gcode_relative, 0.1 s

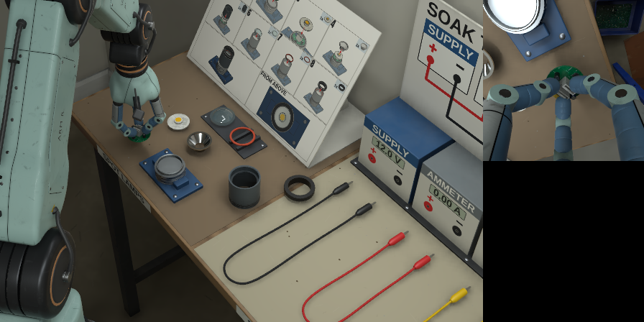R 476 -22 64, 0 0 -100, 19 98 0, 13, tips 0 -13 145, 14 8 146, -13 7 146. Base. Camera -595 -373 1169, 67 9 -73, 14 -99 0

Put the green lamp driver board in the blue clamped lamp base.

G91 G1 X-10.1 Y-11.3 Z5.4 A0.0 B0.1 C-3.1 S0.0
